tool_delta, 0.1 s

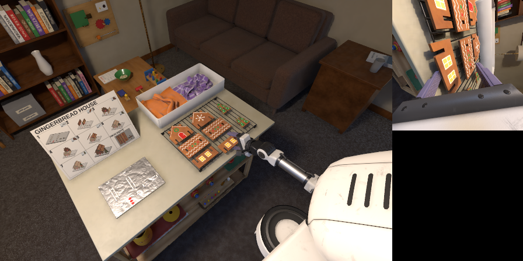R 156 958 707, -57 50 65, -34 -86 38, 83. Base. Camera 1816, -3 77 63, 100 4 0

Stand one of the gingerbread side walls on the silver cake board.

R499500505500500500500 B500500500
